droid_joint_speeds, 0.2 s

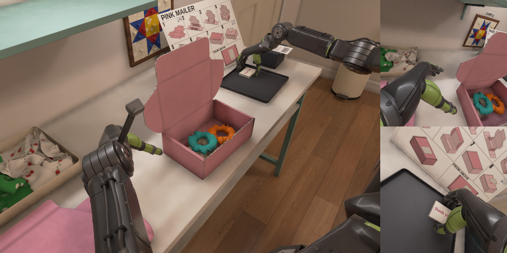R joints 56 43 -40 49 63 -54 -12, 646 -449 19, 2 0 -100, 100 7 2, 63, tips 15 8 124, 21 85 125, 4 85 125, -13 86 121, -28 88 109. L joints 63 69 -69 99 100 -31 38, 543 238 146, 5 -75 -66, -100 -7 0, 96, tips 15 12 123, 21 -104 125, 4 -106 125, -13 -106 122, -28 -104 102. Torso joints 339. Base. Camera 135 528 596, 50 -58 -64, -76 -65 0

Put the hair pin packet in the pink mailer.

[0.13, -0.09, -0.04, -0.20, 0.00, -0.13, -0.07, 0.37, -0.003, 0.009, 0.001, 0.000, 0.000, 0.000, 0.000, 0.000, 0.000, 0.000, -0.006, 0.000, 0.000, 0.000, 0.000, 0.00, 0.00, 0.00, 0.00, 0.00, 0.00, 0.00, 0.00, 0.000, 0.000, 0.000, 0.000, 0.000, 0.000, 0.000, 0.000, 0.000, 0.000, 0.000, 0.000, 0.000, 0.000, 0.000, 0.000, 0.000, 0.000, 0.00]
